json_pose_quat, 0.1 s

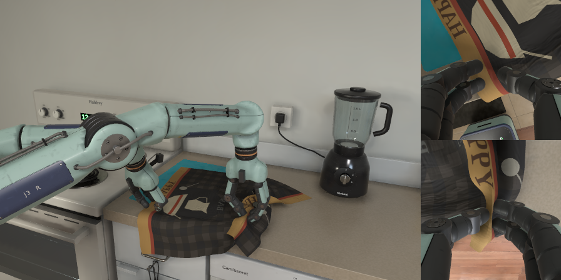R 681 -649 66, 6 -6 -100, 0 -100 6, 2, tips 0 -13 175, 15 11 177, -15 12 177. L 656 -350 44, 43 1 -90, -29 -94 -15, 19, tips 0 22 177, 15 -21 178, -15 -20 178. Camera -138 -862 569, 88 35 -32, 38 -93 1
{"right": {"position": [0.681, -0.649, 0.066], "rotation": [0.028, 0.999, 0.002, 0.029], "gripper": 0.002, "thumb": [0.000, -0.013, 0.175], "index": [0.015, 0.011, 0.177], "middle": [-0.015, 0.012, 0.177]}, "left": {"position": [0.656, -0.350, 0.044], "rotation": [0.041, -0.962, 0.161, -0.216], "gripper": 0.019, "thumb": [0.000, 0.022, 0.177], "index": [0.015, -0.021, 0.178], "middle": [-0.015, -0.020, 0.178]}}

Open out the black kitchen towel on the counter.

{"right": {"gripper": 0.000, "thumb": [0.000, -0.005, 0.172], "index": [0.015, 0.005, 0.175], "middle": [-0.015, 0.005, 0.175]}, "left": {"position": [0.656, -0.351, 0.033], "rotation": [0.041, -0.962, 0.161, -0.217], "gripper": 0.020}}
